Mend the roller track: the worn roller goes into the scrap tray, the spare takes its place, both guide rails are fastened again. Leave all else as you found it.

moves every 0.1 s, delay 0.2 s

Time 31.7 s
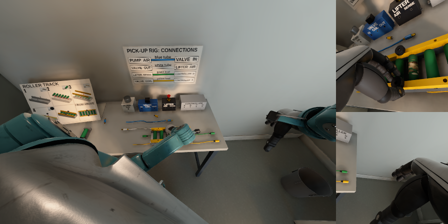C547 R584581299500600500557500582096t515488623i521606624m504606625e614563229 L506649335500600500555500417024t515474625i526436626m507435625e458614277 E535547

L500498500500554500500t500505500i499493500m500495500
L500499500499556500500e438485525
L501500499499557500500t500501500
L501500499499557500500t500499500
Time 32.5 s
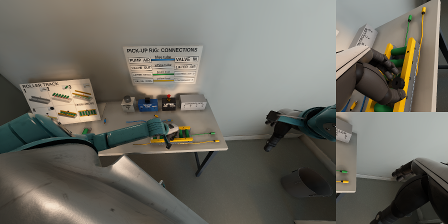C547 R585581299500600500557500582096t515488623i521606624m504606625e615563229 L506649335498600501413499451034t515478625i524428626m507429625e417595302 E535547

L500499501499547499500
L499499502499545499500
L499499502499545500500
L501499501499549500500
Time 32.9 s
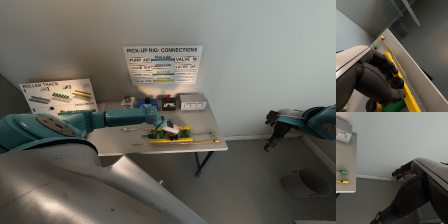C547 R584581299500600500557500582096t515488623i521606624m504606625e614563229 L506649335499600501402498518034t515478625i524428626m507429625e418583316 E535547

L502499500498554500500
L502500500498556500500
L501502499499554500500
L500501499499536500500
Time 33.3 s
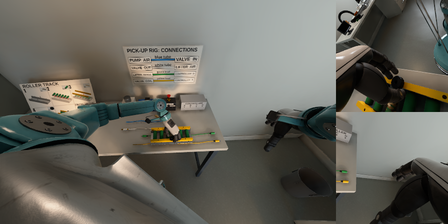C547 R584581299500600500557500582096t515488623i521606624m504606625e614563229 L506649335500600501435499576034t515478625i524428626m507429625e433583323 E535547

L500500500
L500500500500503501500
hold
hold
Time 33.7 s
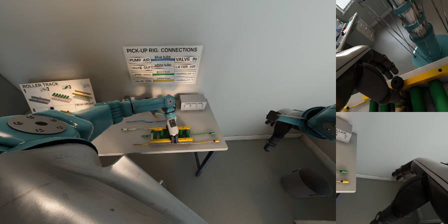C547 R584581299500600500557500582096t515488623i521606624m504606625e615563229 L506649335500600500463500593034t515478625i524428626m507429625e442583326 E535547

L500501500500499500500t500497500i500504500m500502501
L500502500500498500500t500494500i500507500m500504501
L500502500500498500500m500505500
L500501501500498500500t500495500i500507500m500506500
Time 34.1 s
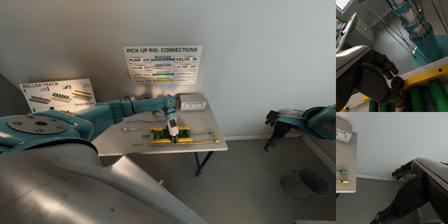C547 R584581299500600500557500582096t515488623i521606624m504606625e614563229 L506649335500600500462500592029t515475625i524432626m507431626e442583325 E535547

Lt500500499i500507500m500506500
L500500500500498500500t500499499i499502499m500501499
Lt500491498i499504498m500504498
L500500501501495500500t501483496i498506497m499506497
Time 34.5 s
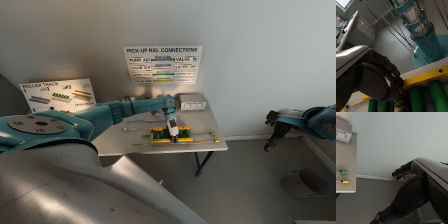C547 R584581299500600500557500582096t515488623i521606624m504606625e614563229 L506649335499600500459500591023t515473624i524437626m507435626e441584325 E535547

L500500501501476500500t502481494i498509497m499509496
L500500500500456500500t502482495
L500500500500446499500i498510497e453496486
L500500501501445499500
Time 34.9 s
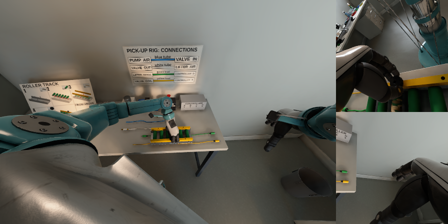C547 R584581299500600500557500582096t515488623i521606624m504606625e614563229 L506650335499600500431499572019t515470624i524437625m506436625e432584323 E535547

L500500501501449499500e465498483
L500500500500453499500
L500500500500455499500
L501500500500456499500
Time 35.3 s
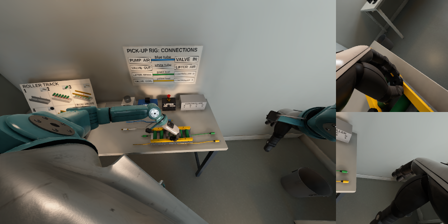C547 R584581299500600500557500582096t515488623i521606624m504606625e614563229 L506650335499600500400499505019t515470624i524437625m506436625e417583316 E535547

L501500500500455500500e499530467
L501500501501450500500
L500499501501445500500
L500499501501444500500
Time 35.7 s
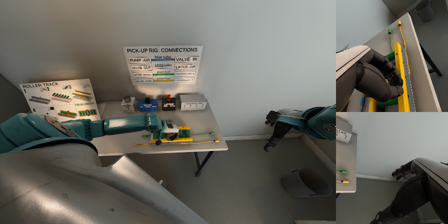C547 R585581299500600500557500582096t515488623i521606624m504606625e615563229 L506650335499600500420499441019t515471624i524437625m506436625e417595303 E535547

L500500502501444500500
L499499501501443500500e555530466
L499499501501443501500
L500500501501444501500
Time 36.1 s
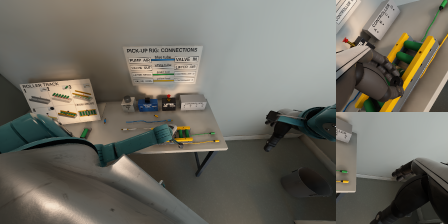C547 R584581299500600500557500582096t515488623i521606624m504606625e614563229 L506650335501600500490500400019t515471624i524437625m506436625e435610285 E535547

L500499501501448501500
L500499500500468501500
L499500500500489501500
hold
